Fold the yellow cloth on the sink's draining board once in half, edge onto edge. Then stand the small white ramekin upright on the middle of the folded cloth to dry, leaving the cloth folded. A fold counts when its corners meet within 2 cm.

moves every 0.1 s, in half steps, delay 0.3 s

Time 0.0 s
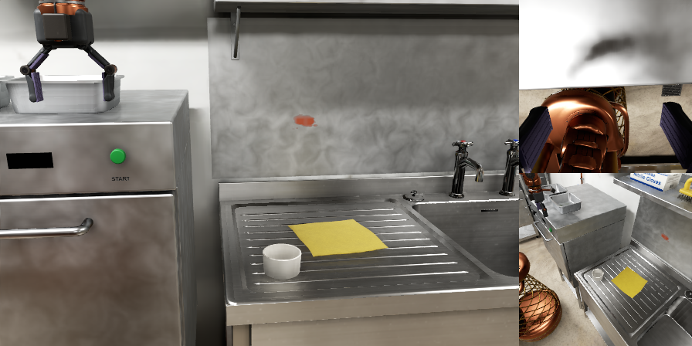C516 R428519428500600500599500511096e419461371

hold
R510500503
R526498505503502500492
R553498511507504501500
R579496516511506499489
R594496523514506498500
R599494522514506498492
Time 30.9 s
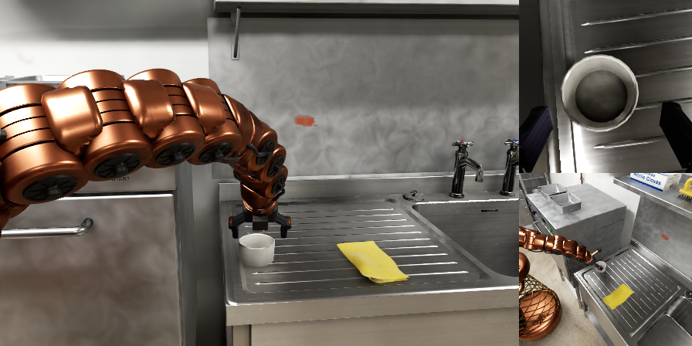C516 R500602488499581559600500501095e482523401

R499534517e499520527
R499532517e497520523
R500524513
R501516508
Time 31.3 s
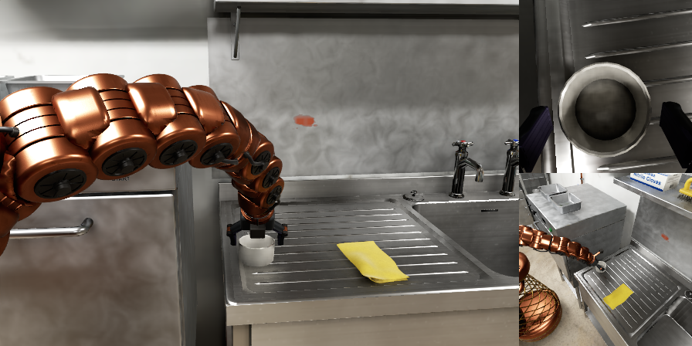C516 R500609492499581559600500501095e481527408

R499510504
hold
hold
R500500500500500500460
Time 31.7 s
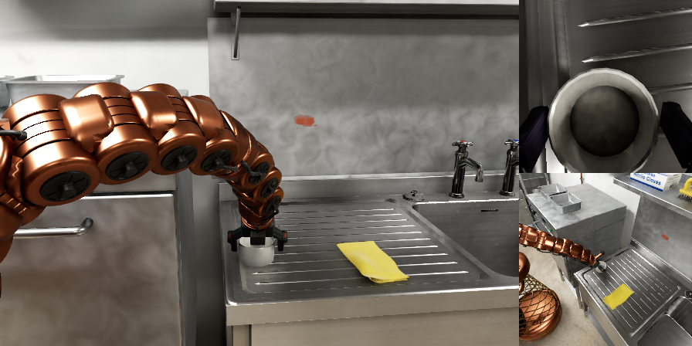C516 R500613495499581559600500501095e480530410

R500500500500500500460
R500500500500500500460
R500500500500500500460
R500500500500500500460
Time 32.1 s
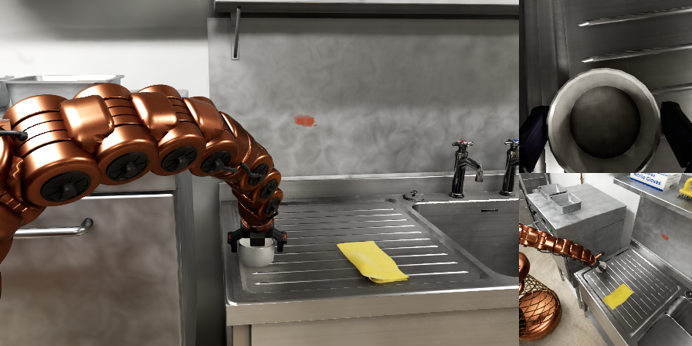C516 R500613495499581559600500501092e480530410

R500500500500500500490
R500500500500500500490
R500500500500500500490
hold
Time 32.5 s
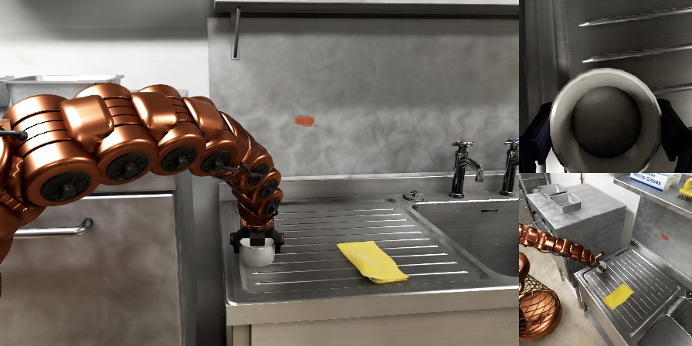C516 R500613495499581559600500501083e480530410

hold
R500486500
R501472498
R512454494500502500500
R529444492500504500500
R558456485500510500500
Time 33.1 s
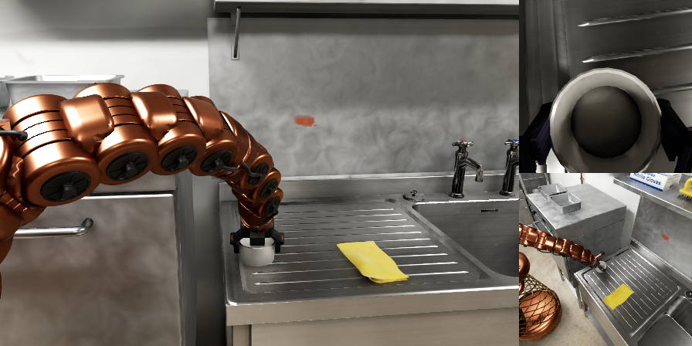C516 R500611495499581559600500501083e480528410

R581480475500516500500
R596496472500518500500
R602500471500518500500
R602504474498520499500e528512504
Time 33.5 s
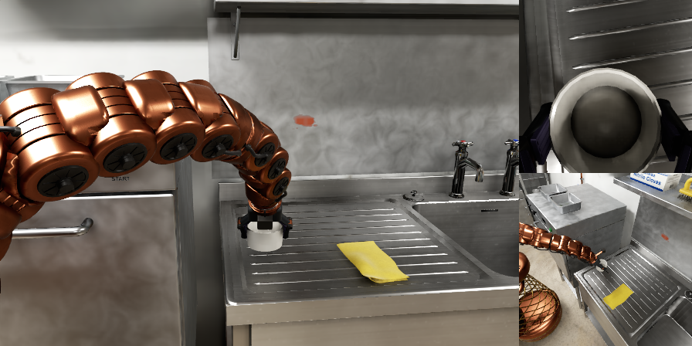C516 R506602492501581559600500498083e481524407

R601502478500522497500
R601506485500522497500
R598506496500522497500
R596506507500522497500e528536542
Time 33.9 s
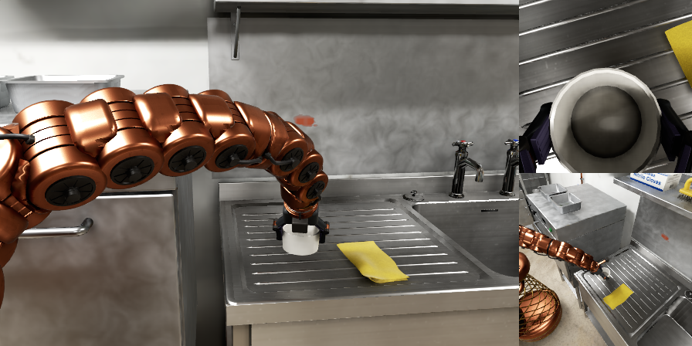C516 R527602486508581558599501484083e487527407

R592506519500522497500e539530541
R587512525501522498500e545538540
R577510528501522498500e540544537
R558508520501516498500e533536523
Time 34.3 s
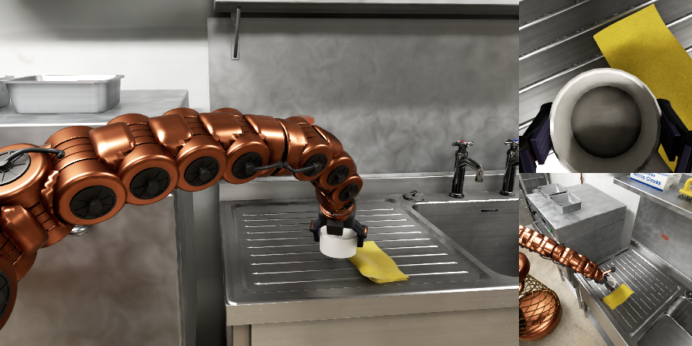C516 R551603485518581555595500468083e495536416

R537504514504510498500
R518502506
R508498503501502498500
R500496500
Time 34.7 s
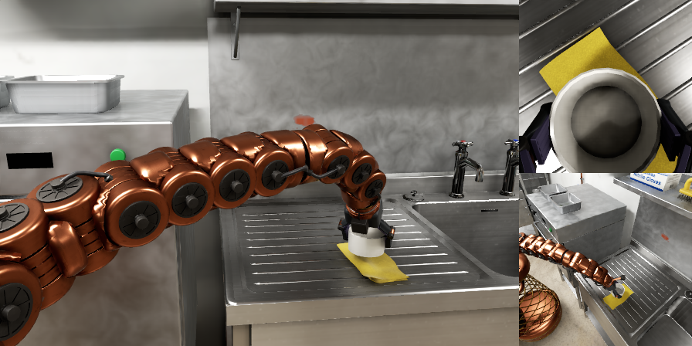C516 R564605490525582552590500457083e501543422

hold
R500498500
hold
hold
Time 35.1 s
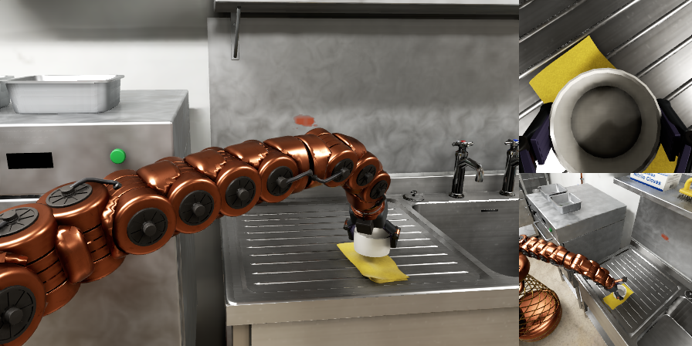C516 R566606491527581552589500455083e502546423

R500498500
hold
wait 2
R500508500
R498520499
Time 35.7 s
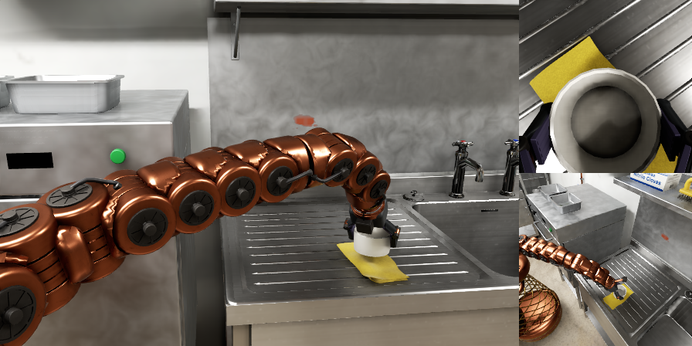C516 R567605491527581552589500455083e502546423

R500528497
R500526497
R498520499
R499514502500500500513
R500506500
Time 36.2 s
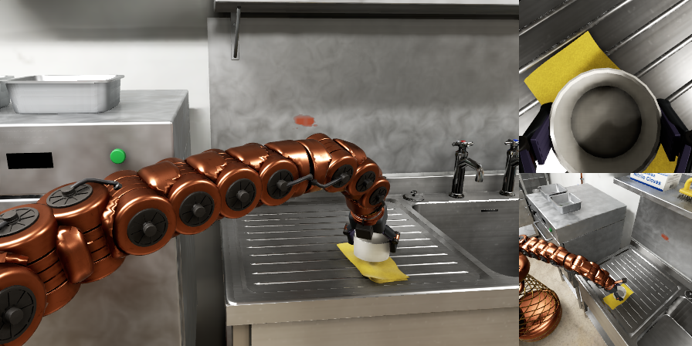C516 R567609491527581552589500454083e502548423

hold
R498500499
hold
hold
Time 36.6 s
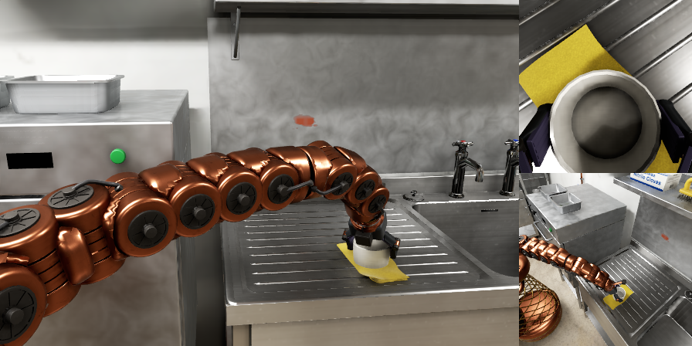C516 R567612491527581552589500454093e503549423

hold
hold
hold
R500502500
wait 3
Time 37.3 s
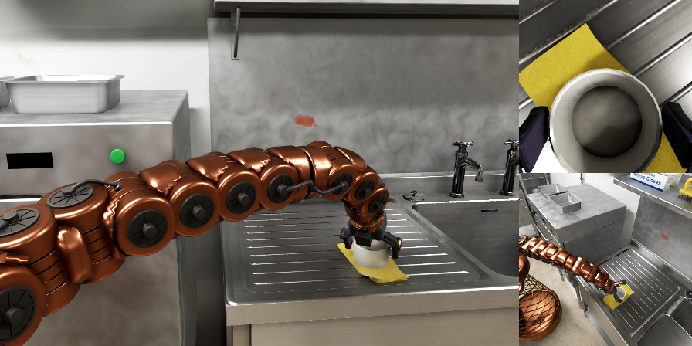C516 R567613491527581552589500454096e503549423

R497490495
R495478491
R490462484
R486452476
R481448462
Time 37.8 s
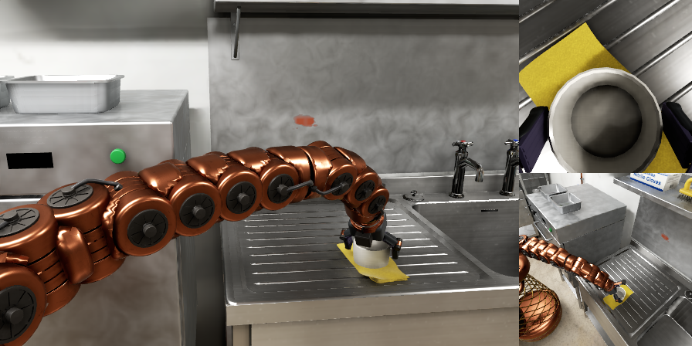C516 R566611490527581552589500454096e502547422

R477452451
R473456441
R468460434
R463460430
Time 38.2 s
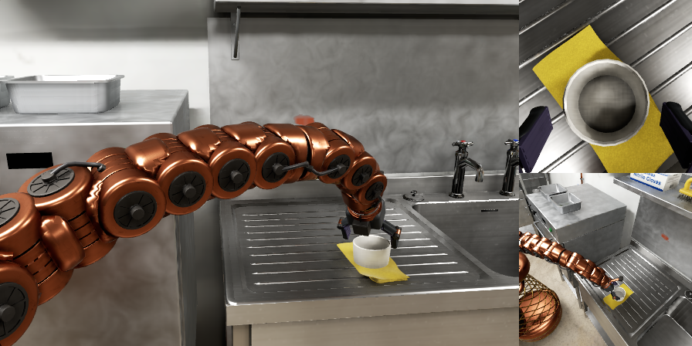C516 R563603485527580553589500454096e500536417

R466460430
R472470442
R484480462
R493490479
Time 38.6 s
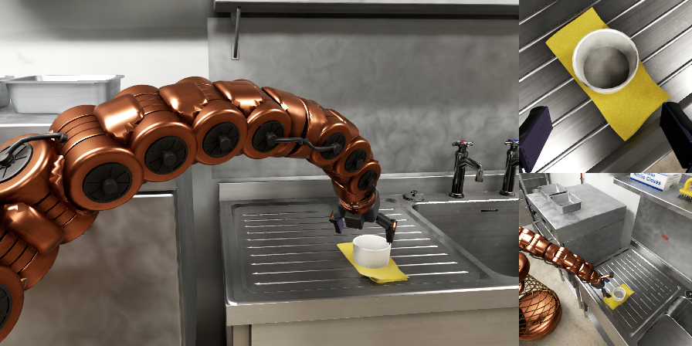C516 R556594472528580553589499454096e498521401

hold
hold
hold
hold
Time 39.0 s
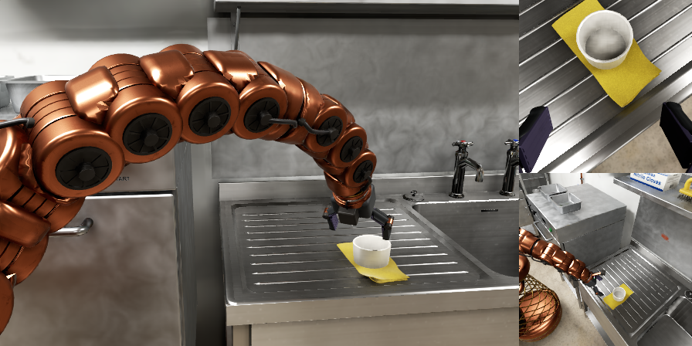C516 R552589463527580553589500454096e496513391

hold
hold
hold
hold
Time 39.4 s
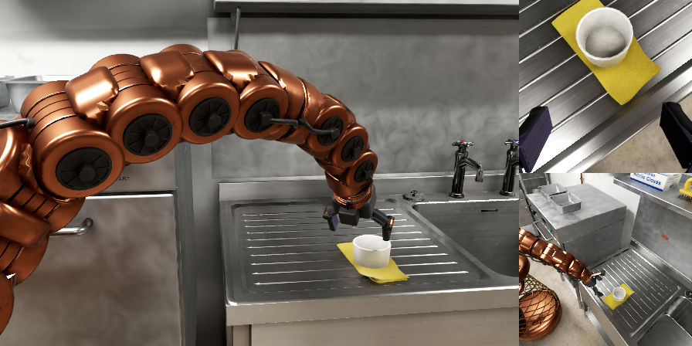C516 R552589463527581552589500455096e496513392

hold
hold
hold
hold
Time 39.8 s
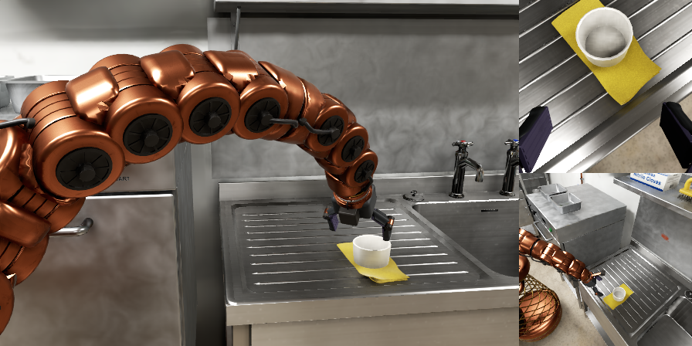C516 R552589463527581552589500455096e496513392

hold
hold
hold
hold
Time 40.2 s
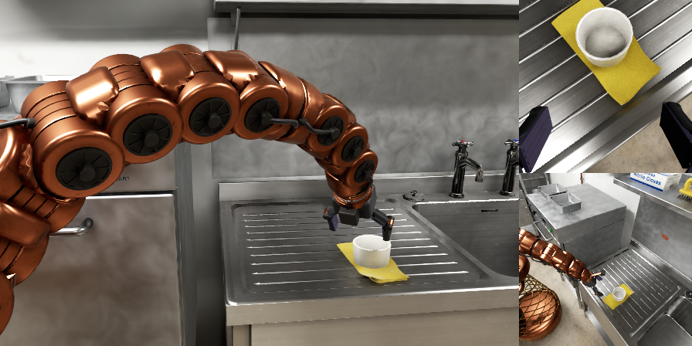C516 R552589463527581552589500455096e496513392

done
